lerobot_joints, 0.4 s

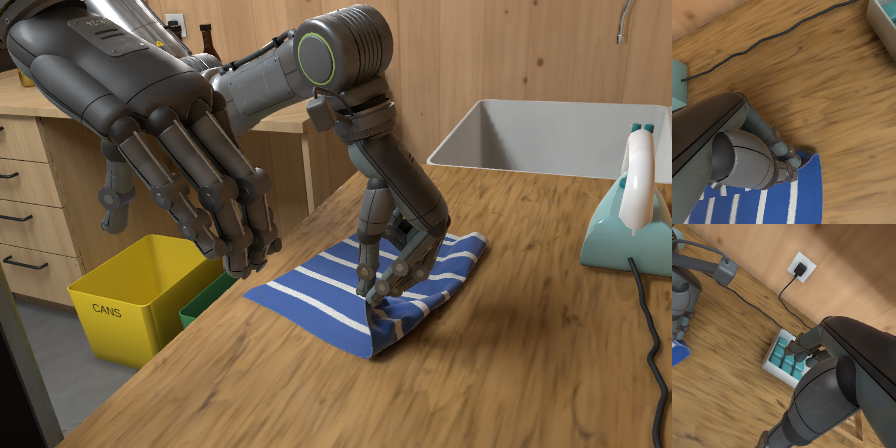R joints 42 8 113 5 -116 13, 680 -203 225, 0 0 -100, 100 0 0, 114, tips 18 -13 147, 25 124 148, 5 125 149, -15 125 145, -33 123 122. L joints 54 -9 61 -4 -95 35, 749 -8 72, -34 -17 -92, -91 -19 37, 0, tips 17 -49 150, 28 -60 150, 8 -63 151, -12 -51 67, -26 -49 60. Torso joints 851. Camera 961 -512 410, -40 81 -43, 91 41 -7
{"right_j1.pos": 41.7, "right_j2.pos": 8.1, "right_j3.pos": 112.8, "right_j4.pos": 5.1, "right_j5.pos": -115.9, "right_j6.pos": 13.3, "right_grip.pos": 100, "right_thumb_x.pos": 17.7, "right_thumb_y.pos": -12.6, "right_thumb_z.pos": 147.0, "right_index_x.pos": 25.1, "right_index_y.pos": 124.1, "right_index_z.pos": 148.4, "right_middle_x.pos": 4.7, "right_middle_y.pos": 124.6, "right_middle_z.pos": 149.1, "right_ring_x.pos": -14.9, "right_ring_y.pos": 125.1, "right_ring_z.pos": 144.7, "right_little_x.pos": -33.4, "right_little_y.pos": 123.0, "right_little_z.pos": 122.4, "left_j1.pos": 53.8, "left_j2.pos": -9.3, "left_j3.pos": 60.5, "left_j4.pos": -3.9, "left_j5.pos": -95.4, "left_j6.pos": 35.2, "left_grip.pos": 0, "left_thumb_x.pos": 17.4, "left_thumb_y.pos": -49.2, "left_thumb_z.pos": 149.5, "left_index_x.pos": 28.5, "left_index_y.pos": -60.0, "left_index_z.pos": 149.7, "left_middle_x.pos": 8.1, "left_middle_y.pos": -62.8, "left_middle_z.pos": 150.6, "left_ring_x.pos": -11.8, "left_ring_y.pos": -51.0, "left_ring_z.pos": 66.8, "left_little_x.pos": -26.0, "left_little_y.pos": -49.4, "left_little_z.pos": 60.5, "t1.pos": 851.2}

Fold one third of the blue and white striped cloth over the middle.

{"right_j1.pos": 41.7, "right_j2.pos": 8.1, "right_j3.pos": 112.7, "right_j4.pos": 5.0, "right_j5.pos": -115.8, "right_j6.pos": 13.3, "right_grip.pos": 100, "right_thumb_x.pos": 17.7, "right_thumb_y.pos": -12.6, "right_thumb_z.pos": 147.0, "right_index_x.pos": 25.1, "right_index_y.pos": 124.1, "right_index_z.pos": 148.4, "right_middle_x.pos": 4.7, "right_middle_y.pos": 124.6, "right_middle_z.pos": 149.1, "right_ring_x.pos": -14.9, "right_ring_y.pos": 125.1, "right_ring_z.pos": 144.7, "right_little_x.pos": -33.4, "right_little_y.pos": 122.9, "right_little_z.pos": 122.4, "left_j1.pos": 43.8, "left_j2.pos": -10.1, "left_j3.pos": 71.1, "left_j4.pos": -0.9, "left_j5.pos": -95.8, "left_j6.pos": 30.9, "left_grip.pos": 0, "left_thumb_x.pos": 19.0, "left_thumb_y.pos": -68.5, "left_thumb_z.pos": 143.0, "left_index_x.pos": 25.9, "left_index_y.pos": -51.7, "left_index_z.pos": 146.9, "left_middle_x.pos": 7.1, "left_middle_y.pos": -53.2, "left_middle_z.pos": 146.0, "left_ring_x.pos": -12.0, "left_ring_y.pos": -51.2, "left_ring_z.pos": 66.5, "left_little_x.pos": -25.2, "left_little_y.pos": -48.6, "left_little_z.pos": 61.0, "t1.pos": 851.2}
